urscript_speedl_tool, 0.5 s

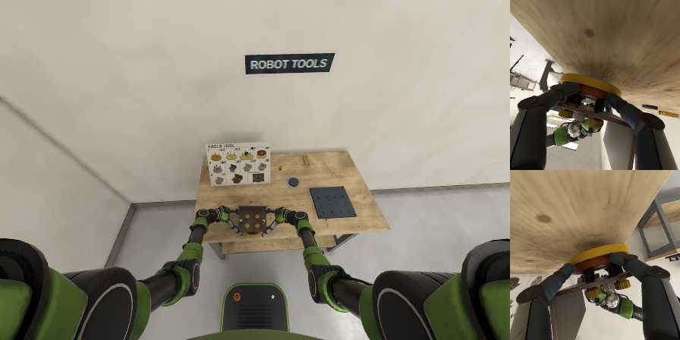R 51 967 379, -81 58 -7, 1 -11 -99, 79, tips 0 -39 147, 12 30 147, -12 85 142. L -80 967 383, 81 58 -11, 4 13 99, 65, tips 0 25 146, 12 -31 146, -12 -84 141. Base. Head 0 52. Camera 1023, 0 79 62, 100 0 0

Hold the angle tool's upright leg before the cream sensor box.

speedl(in_tool([0.000, 0.000, 0.000, 0.00, 0.00, 0.00]), a=5) # right
rq_move(94) # right
set_thumb([0.000, 0.000, 0.000]) # right
set_index([0.000, 0.025, 0.001]) # right
set_middle([0.000, 0.000, 0.000]) # right
speedl(in_tool([0.000, 0.000, 0.000, 0.00, 0.00, 0.00]), a=5) # left
rq_move(163) # left
set_thumb([0.000, -0.024, -0.009]) # left
set_index([0.000, -0.010, -0.005]) # left
set_middle([0.000, 0.000, 0.000]) # left
set_base([0.000, 0.000, 0.000])
set_head([0.00, 0.00])
